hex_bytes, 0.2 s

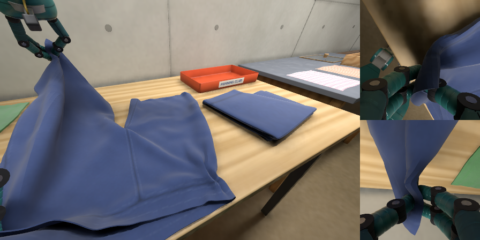R -345 57 392, -38 84 38, -75 -5 -66, 0, tips 0 -13 144, 12 2 146, -12 2 146. L -182 157 34, 5 100 0, 5 0 100, 0, tips 0 7 146, 12 -3 147, -12 -5 147. Base. Head -45 35. Camera 260, 0 57 82, 100 0 0

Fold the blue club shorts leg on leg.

7CC9158327DE80A7BFFFF80080080080080080080080080089F79E7FB7F77FC7D0FFF8008008008008008008008008007B87997BD800800
